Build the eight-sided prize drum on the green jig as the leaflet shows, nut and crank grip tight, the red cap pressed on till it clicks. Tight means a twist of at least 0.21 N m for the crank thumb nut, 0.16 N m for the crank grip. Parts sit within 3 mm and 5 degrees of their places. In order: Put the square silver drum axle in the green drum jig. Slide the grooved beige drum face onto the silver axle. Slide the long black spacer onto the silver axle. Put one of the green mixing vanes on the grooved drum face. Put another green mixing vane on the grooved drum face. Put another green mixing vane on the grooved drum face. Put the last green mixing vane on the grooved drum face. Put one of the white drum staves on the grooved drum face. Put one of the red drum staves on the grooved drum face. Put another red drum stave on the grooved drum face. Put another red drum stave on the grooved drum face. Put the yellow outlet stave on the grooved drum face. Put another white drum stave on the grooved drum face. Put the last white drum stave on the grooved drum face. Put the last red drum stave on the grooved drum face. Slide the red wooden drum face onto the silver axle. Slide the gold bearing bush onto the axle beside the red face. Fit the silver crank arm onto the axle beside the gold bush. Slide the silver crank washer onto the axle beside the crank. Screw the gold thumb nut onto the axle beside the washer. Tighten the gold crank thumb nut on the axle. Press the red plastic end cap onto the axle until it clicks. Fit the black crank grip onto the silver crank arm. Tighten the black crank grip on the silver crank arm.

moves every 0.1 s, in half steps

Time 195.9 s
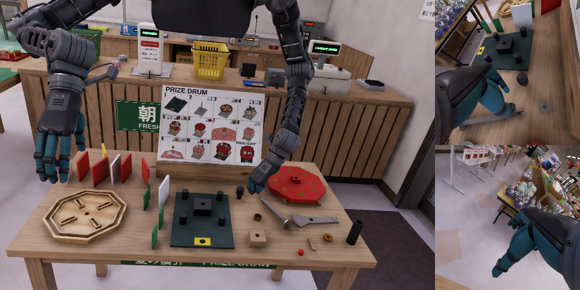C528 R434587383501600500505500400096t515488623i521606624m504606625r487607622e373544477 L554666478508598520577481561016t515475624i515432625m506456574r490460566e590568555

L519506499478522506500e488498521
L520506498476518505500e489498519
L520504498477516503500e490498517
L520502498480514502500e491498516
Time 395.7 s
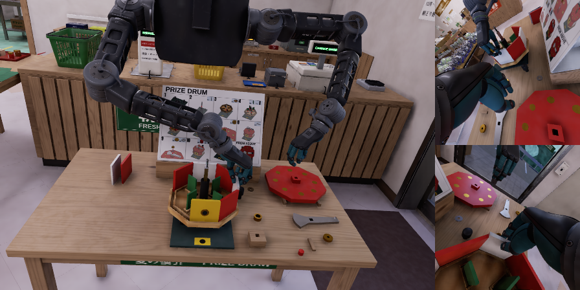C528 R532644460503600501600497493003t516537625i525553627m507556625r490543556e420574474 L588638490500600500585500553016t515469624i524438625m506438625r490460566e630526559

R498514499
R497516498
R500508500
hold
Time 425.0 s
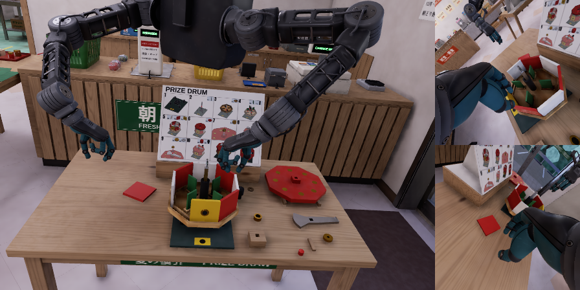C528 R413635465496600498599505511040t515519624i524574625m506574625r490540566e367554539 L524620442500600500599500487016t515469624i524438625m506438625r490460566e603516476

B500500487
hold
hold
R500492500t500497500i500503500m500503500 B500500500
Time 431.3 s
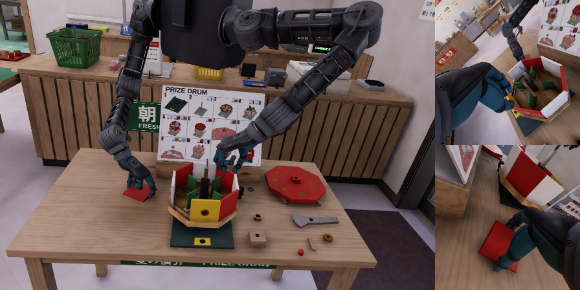C528 R444677480501600499591499460088t515496625i524598626m507599625r490541561e412609573 L521620441500600500599500485016t515469624i524438625m506438625r490460566e601516474

R486502515502506501500m500498500
R475502531500512500500e480498542
R464502549500518500500
R458502556500522500500
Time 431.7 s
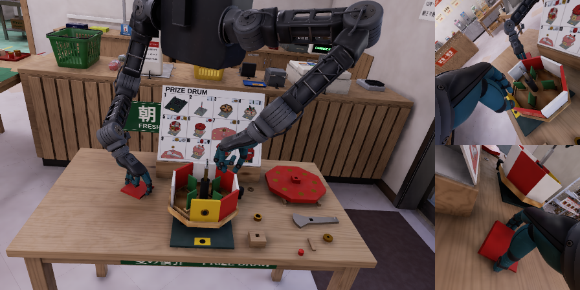C528 R440677485501600499588499453088t515496625i524598626m506599625r490541561e409609581 L521620441500600500599500485016t515469624i524438625m506438625r490460566e601516474

R457502558502524501500
R455502557502524501500
R454502559500524500500
R454502559500524500500
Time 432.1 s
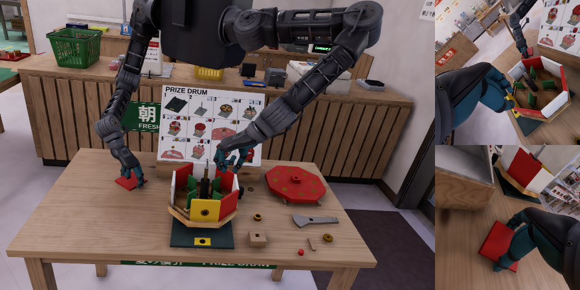C528 R431677497501600499579499439088t515496625i524598626m506599625r490541561e407608596 L521620441500600500599500485016t515469624i524438625m506438625r490460566e601516474

R457502558502524501500
R457502558502524501500
R457502558500524500500t501504500i499497500
R454502559500524500500
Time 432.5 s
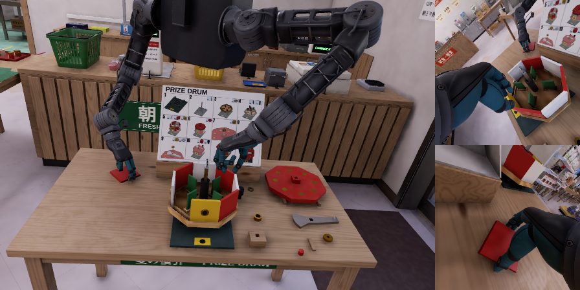C528 R422677508501600499568499426088t515496625i524598626m507599625r490541561e405604610 L521620441500600500599500485016t515469624i524438625m506438625r490460566e601516474

R455502557502524501500e503478562
R455500557502524501500e507476560
R457502558502524501500
R454502559502524501500
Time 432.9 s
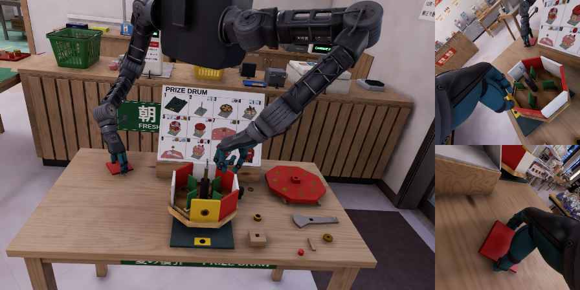C528 R412677520501600499554499416087t515496625i523598625m507599625r490541561e405599622 L521620441500600500599500485016t515469624i524438625m506438625r490460566e601516474

R455502557500524500500
R455502557500524500500
R457502558502524501500
R457502558502524501500
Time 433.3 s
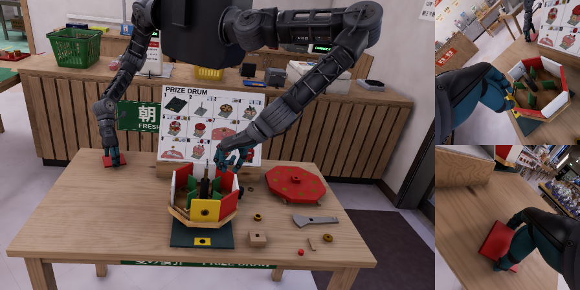C528 R403677531501600499539499408087t515496625i523598625m507599625r490541561e405592633 L521620441500600500599500485016t515469624i524438625m506438625r490460566e601516474

R457502558502524501500e510468543
R455502557502524501500e512470539
R455502557500524500500e511470537
R461502551500520500500
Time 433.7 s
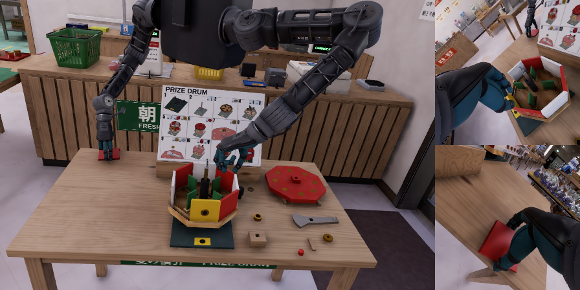C528 R394677543500600499523499403087t515496625i523598625m507599625r490541561e406585641 L521620441500600500599500485016t515469624i524438625m506438625r490460566e601516474

R468502542502516501500
R480500526502510501500
R491502511
hold
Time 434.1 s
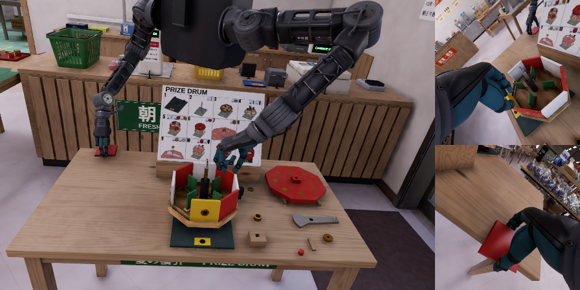C528 R390677549500600499516499401087t515496625i523598625m507599625r490541561e407582644 L521620441500600500599500485016t515469624i524438625m506438625r490460566e601516474

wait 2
Rt500502500i500498500m500499500
Rt500501500i500501500m500500501
Rt500498500i500502500m500502500
Rt500496500i500503501m500505500
Rt500493499i500505500m500509500r500500501
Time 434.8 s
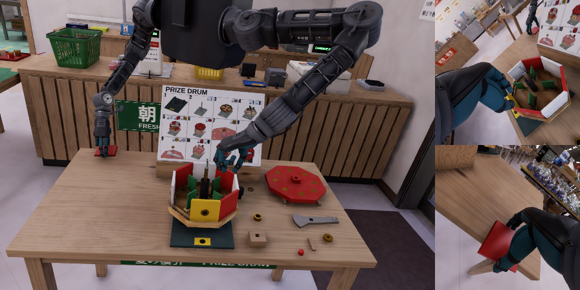C528 R389677549500600499516499401092t515493624i523600625m507599625r490541561e407582644 L521620441500600500599500485016t515469624i524438625m506438625r490460566e601516474

Ri500506499m499510500r500499503
Rm499508500r500499504
Rr500499504
R500492500
